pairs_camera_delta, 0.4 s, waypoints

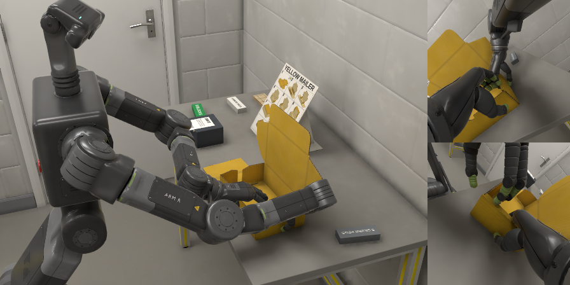R 210 256 1478, 0 83 56, -55 -46 69, 3, tips 18 48 119, 21 67 125, 3 65 126, -14 62 124, -30 93 108. L 113 211 1428, 39 73 55, -89 46 1, 50, tips 15 -14 124, 21 -79 125, 4 -80 125, -13 -80 122, -28 -82 109. Base. Camera 1802, -3 -86 -51

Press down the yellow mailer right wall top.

R: position x=+0 y=+9 z=+3 rotation rx=-1.1 ry=+0.4 rz=+0.2 grip=-3 thumb thumb_x=-2 thumb_y=+15 thumb_z=-8 index index_x=+0 index_y=-7 index_z=-2 middle middle_x=+0 middle_y=-4 middle_z=+0 ring ring_x=+1 ring_y=-4 ring_z=-2 little little_x=+0 little_y=+1 little_z=-1 | L: position x=-1 y=+9 z=+9 rotation rx=+0.0 ry=-0.1 rz=+0.1 thumb thumb_x=+0 thumb_y=+0 thumb_z=+0 index index_x=+0 index_y=+0 index_z=+0 middle middle_x=+0 middle_y=+0 middle_z=+0 ring ring_x=+0 ring_y=+0 ring_z=+0 little little_x=+0 little_y=+1 little_z=+0 | base forward=+0 left=+0 turn_left=+0.0
